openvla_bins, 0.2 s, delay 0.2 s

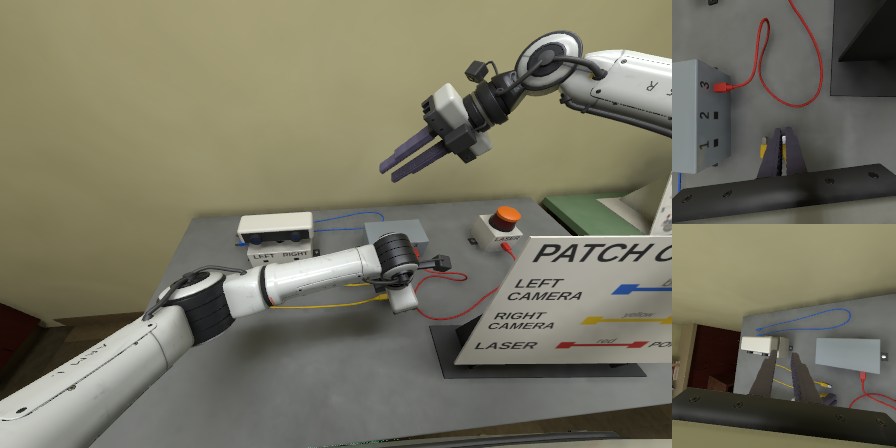R 117 -112 475, -61 36 70, 78 42 46, 26. L 149 181 576, 21 50 84, 20 82 -54, 7. Base. Head -4 46. Camera 556, 0 -70 -72

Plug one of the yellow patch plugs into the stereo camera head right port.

128 128 128 128 128 128 52 127 116 116 125 127 124 0 128 128 128 128 128
